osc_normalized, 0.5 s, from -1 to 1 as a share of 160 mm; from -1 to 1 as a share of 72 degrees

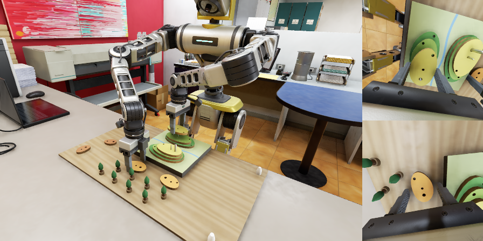R 480 -44 30, 0 -1 -100, -99 -13 0, 68. L 255 -19 95, 0 0 -100, 100 0 0, 60. Base. Camera 894 417 496, -76 -50 -43, -56 82 4

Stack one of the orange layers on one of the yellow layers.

[0.000, -0.001, -0.039, 0.003, 0.001, 0.000, -0.23, -0.001, -0.003, -0.167, 0.000, 0.000, 0.000, 0.09, 0.000, 0.000, 0.000]
